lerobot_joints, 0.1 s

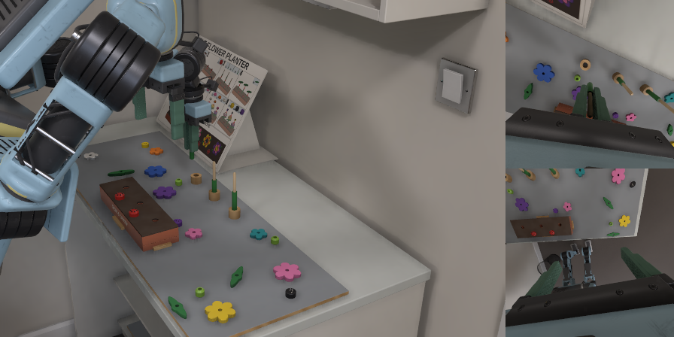R joints 15 141 48 114 -38 86 -129, 375 -214 336, 0 0 -100, 0 -100 0, 110. L joints 129 7 -96 56 99 -90 49, 630 50 126, 0 0 -100, 0 -100 0, 11. Torso joints 353. Base. Camera -214 -1161 784, 59 68 -44, 76 -65 1
{"right_j1.pos": 14.7, "right_j2.pos": 141.1, "right_j3.pos": 47.6, "right_j4.pos": 114.0, "right_j5.pos": -37.8, "right_j6.pos": 86.1, "right_j7.pos": -128.6, "right_grip.pos": 100, "left_j1.pos": 128.7, "left_j2.pos": 6.7, "left_j3.pos": -95.9, "left_j4.pos": 55.7, "left_j5.pos": 99.2, "left_j6.pos": -90.3, "left_j7.pos": 48.6, "left_grip.pos": 10, "t1.pos": 353.2, "forward.pos": 0.0, "left.pos": 0.0, "turn_left.pos": 0.0}

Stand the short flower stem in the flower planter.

{"right_j1.pos": 14.8, "right_j2.pos": 141.1, "right_j3.pos": 47.6, "right_j4.pos": 114.0, "right_j5.pos": -37.9, "right_j6.pos": 86.1, "right_j7.pos": -128.6, "right_grip.pos": 100, "left_j1.pos": 129.4, "left_j2.pos": 7.9, "left_j3.pos": -94.6, "left_j4.pos": 65.3, "left_j5.pos": 99.4, "left_j6.pos": -90.4, "left_j7.pos": 57.1, "left_grip.pos": 0, "t1.pos": 353.2, "forward.pos": 0.0, "left.pos": 0.2, "turn_left.pos": 0.0}
